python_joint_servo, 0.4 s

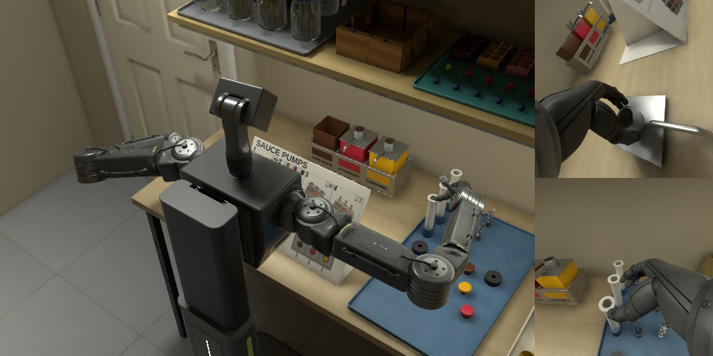R joints 97 96 -102 110 110 -34 32, 483 -373 199, 18 68 -71, 97 -25 0, 48, tips 13 9 105, 20 70 106, 5 69 105, -9 34 55, -18 33 50. L joints 101 124 -125 132 96 -48 -50, 258 365 36, 0 0 -100, -67 74 0, 49, tips 13 -8 105, 20 -69 106, 6 -70 106, -8 -34 55, -18 -33 50. Torso joints 732. Base. Camera -767 -805 1391, 56 50 -66, 62 -78 -6
right.servo_j([1.698, 1.681, -1.772, 1.920, 1.923, -0.585, 0.551])
right.gripper.move(0.048)
right.move_thumb(0.013, 0.009, 0.105)
right.move_index(0.020, 0.070, 0.106)
right.move_middle(0.005, 0.069, 0.105)
right.move_ring(-0.009, 0.034, 0.055)
right.move_little(-0.018, 0.033, 0.050)
left.servo_j([1.771, 2.172, -2.186, 2.297, 1.671, -0.834, -0.868])
left.gripper.move(0.049)
left.move_thumb(0.013, -0.008, 0.105)
left.move_index(0.020, -0.069, 0.106)
left.move_middle(0.006, -0.070, 0.106)
left.move_ring(-0.008, -0.034, 0.055)
left.move_little(-0.018, -0.033, 0.050)
torso.move(0.732)
base.move(0.000, 0.000, 0.000)

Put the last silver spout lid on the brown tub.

right.gripper.move(0.049)
right.move_ring(-0.009, 0.034, 0.054)
right.move_little(-0.017, 0.033, 0.050)
left.gripper.move(0.036)
left.move_thumb(0.013, -0.015, 0.105)
left.move_index(0.020, -0.063, 0.106)
left.move_middle(0.006, -0.062, 0.106)
left.move_little(-0.018, -0.033, 0.049)
